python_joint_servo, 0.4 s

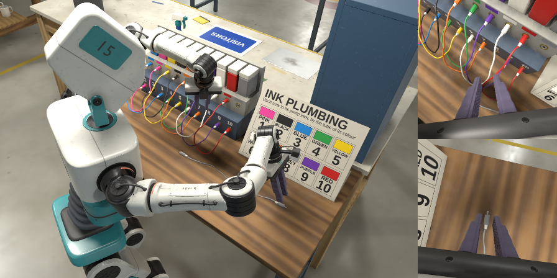R joints 106 41 -110 85 -98 88 -73, 567 -337 58, 16 -34 -93, -90 -43 0, 24. L joints 126 8 -105 82 -70 102 -49, 473 80 209, 17 34 -93, 90 -44 0, 26. Torso joints 328. Base. Camera -88 -870 1071, 39 62 -69, 86 -51 3
right.servo_j([1.859, 0.714, -1.926, 1.485, -1.711, 1.542, -1.266])
right.gripper.move(0.024)
left.servo_j([2.204, 0.138, -1.838, 1.425, -1.219, 1.779, -0.860])
left.gripper.move(0.026)
torso.move(0.328)
base.move(0.000, 0.000, 0.000)

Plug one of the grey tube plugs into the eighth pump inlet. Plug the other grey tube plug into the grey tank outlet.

left.servo_j([2.202, 0.101, -1.849, 1.449, -1.116, 1.805, -0.534])
